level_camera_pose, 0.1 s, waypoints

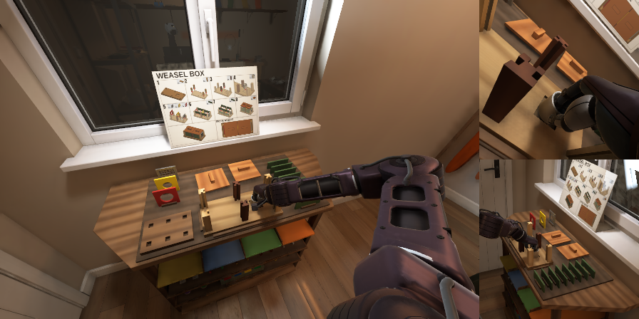R 72 528 412, -3 100 6, -30 -7 95, 0, tips 13 34 104, 20 46 105, 5 47 106, -9 35 47, -18 35 43. Base. Head -27 37. Camera 587, 0 61 79, 100 0 0
R518632353497600506470493595000t500500500i500500500m500500500r500500500l500500500 B500500500 E500500

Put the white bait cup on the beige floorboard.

Rt501512496i499494498m500493497r501499501l501499500 E505503
